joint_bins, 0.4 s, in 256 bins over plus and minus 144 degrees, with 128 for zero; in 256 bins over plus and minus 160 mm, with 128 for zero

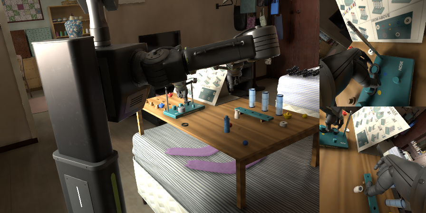R joints 113 66 -123 108 79 -42 28, 541 -284 352, 0 1 -100, 94 34 0, 24, tips 13 14 91, 13 65 92, 5 36 62, -8 34 56, -18 33 50. L joints 90 5 -113 77 56 -72 114, 596 -21 256, 4 -10 -99, -89 -45 1, 17, tips 14 -18 91, 14 -58 91, 5 -37 57, -8 -35 50, -18 -34 46. Torso joints 669. Base. Camera -618 -662 698, 79 53 -31, 53 -84 -10

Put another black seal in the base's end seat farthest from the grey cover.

128 128 128 128 128 128 128 77 128 128 128 128 128 128 128 128 128 128 128 128 128 128 128 127 128 128 127 127 129 128 45 128 128 128 128 128 128 128 128 128 128 128 128 128 128 128 128 128 128 128
